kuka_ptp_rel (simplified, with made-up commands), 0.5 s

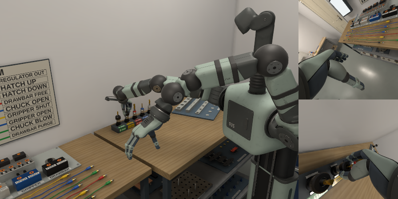R joints 105 34 -27 41 40 -59 58, 408 -691 950, -1 0 -100, -68 -74 0, 27, tips 13 19 104, 20 58 105, 5 60 105, -8 36 49. L joints 153 1 32 91 32 -25 0, 571 72 1154, 0 0 -100, -100 0 0, 81, tips 13 10 103, 18 -89 104, 3 -89 105, -11 -90 102. Torso joints 744. Base. Camera 799 722 1579, -34 -87 -35, -93 37 -3

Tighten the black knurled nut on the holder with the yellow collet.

R: PTP_REL {A1 -2.92, A2 0.08, A3 -1.29, A4 -4.25, A5 -0.72, A6 -4.90, A7 2.52}
R: GRIP(33.3)
R: SET_thumb({thumb_x -1.4, thumb_y -11.8, thumb_z 2.1})
R: SET_index({index_x 0.9, index_y 7.3, index_z 0.8})
R: SET_middle({middle_x 0.2, middle_y 7.5, middle_z 2.2})
L: PTP_REL {A1 -0.16, A2 -0.07, A3 -0.05, A4 -0.23, A5 -0.02, A6 -0.08, A7 -0.06}
